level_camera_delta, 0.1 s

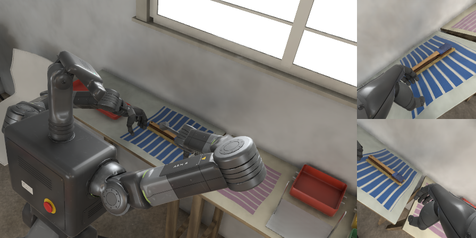R 103 871 832, -9 99 6, 53 0 85, 44, tips 15 17 124, 21 77 125, 4 77 125, -12 77 122, -27 79 109. L -110 922 1023, 11 99 -8, -66 1 -75, 44, tips 15 -17 124, 21 -77 125, 4 -77 125, -12 -78 122, -27 -79 109. Base. Camera 1757, 4 64 77, 100 -7 0

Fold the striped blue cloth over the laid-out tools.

R471510538503498501500t500500500i500500500m500500500r500500500l500500500 L500507500500500500501t500500500i500500500m500500500r500500500l500500500 B500500500
